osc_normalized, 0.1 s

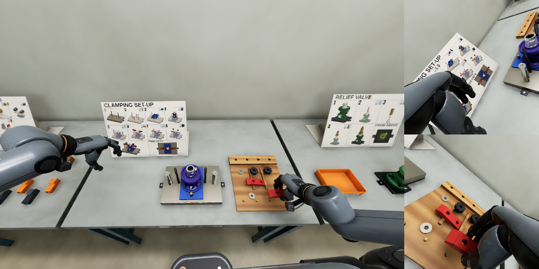R 350 -338 85, 0 0 -100, 100 -4 0, 22, tips 16 26 123, 25 65 125, 6 65 124, -14 42 56. L 459 320 223, 0 0 -100, -85 53 0, 57, tips 17 -10 124, 27 -84 125, 6 -84 125, -13 -40 67. Base. Head -4 47. Camera 130 -6 688, 68 -4 -73, -6 -100 0

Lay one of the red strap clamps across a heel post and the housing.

[0.066, 0.088, 0.064, -0.001, -0.007, -0.001, 0.85, 0.000, 0.000, 0.000, 0.000, 0.000, 0.000, 0.000, 0.000, 0.000, 0.000, 0.000, 0.000, 0.000, 0.000, 0.000, 0.000, 0.000, 0.000, -0.19, 0.000, 0.000, 0.000, 0.000, 0.000, 0.000, 0.000, 0.000, 0.000, 0.000, 0.000, 0.000, 0.000, 0.000, 0.000, 0.000, 0.000]
